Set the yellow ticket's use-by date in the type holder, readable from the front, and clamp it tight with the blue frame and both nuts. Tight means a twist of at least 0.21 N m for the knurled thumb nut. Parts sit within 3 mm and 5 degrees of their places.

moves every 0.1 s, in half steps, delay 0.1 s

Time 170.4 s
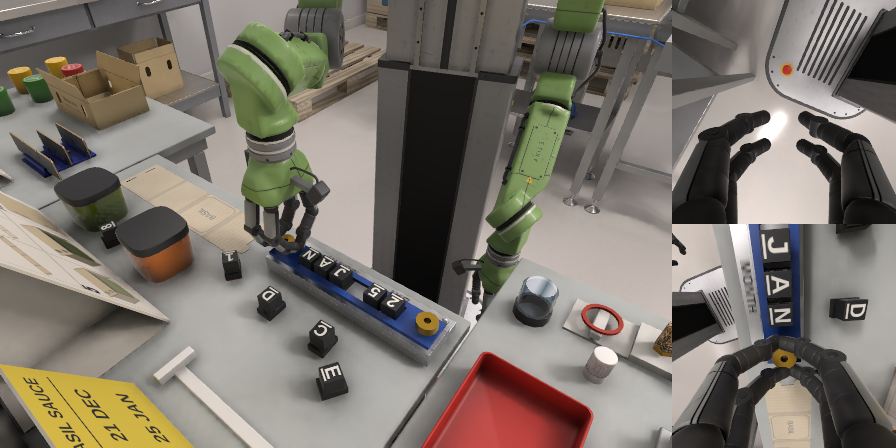C540 R477609372500600501427500432000t519491647i518500643m482509647r482501643e488560447 L574689404500600500506500600030t518523647i518477646m482477646r482523646e599569450

R500496502500548500500
R500496500500538500500
R500500502500500500500m500475488
hold
Ri500490494
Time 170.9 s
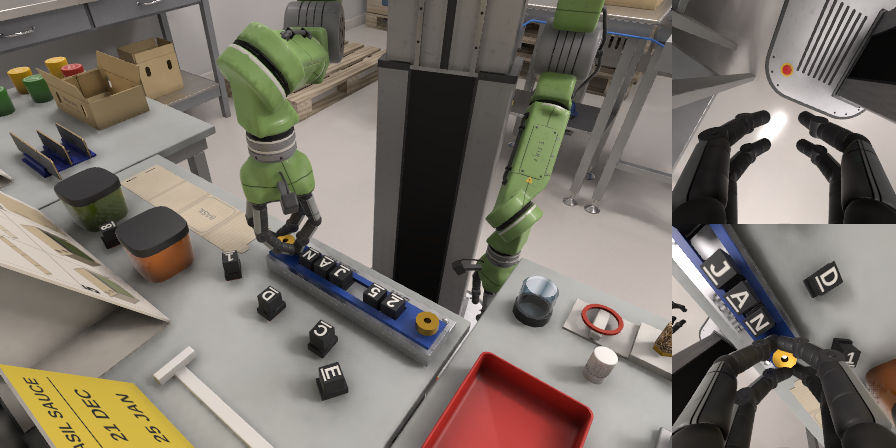C540 R477609372500600500408500461000t519492647i518499643m482511648r482502643e488558447 L574689404500600500506500600030t518523647i518477646m482477646r482523646e599569450

Rt499515493
hold
hold
R500498502500494500500t500513494i500493496m500479490r500506496
R500498502500484500500t500504497i500504501m500491495r500495501
R500498502500476500500t500494499i500515503m500503498r500484503
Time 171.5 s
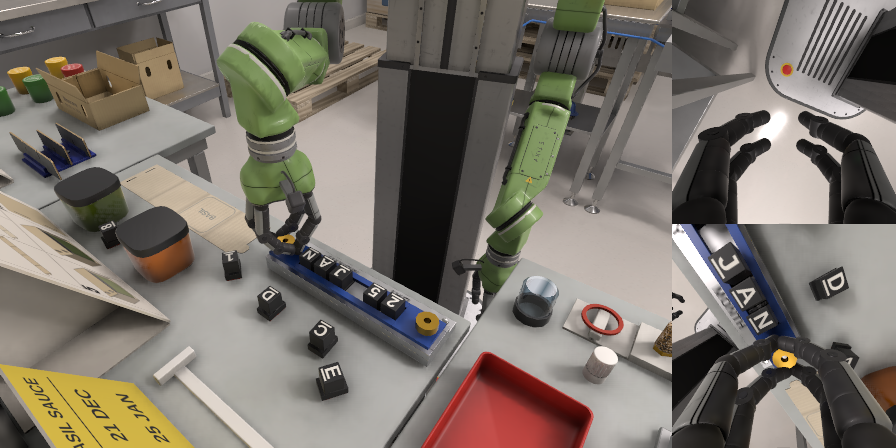C540 R477609372500600500409500457000t519492647i518499643m482511648r482502643e488558447 L574689404500600500506500600030t518523647i518477646m482477646r482523646e599569450

R500496502500472500500t500490500i500518504m500508499r500481504
R500494502500472500500t500490501i500522505m500509500r500478505
R500492500498474500500i500523505m500507500r500476505
R498494500500482500500t500499500i500523504m500502500r500479503
R499500502500492500500i500505501r500496501
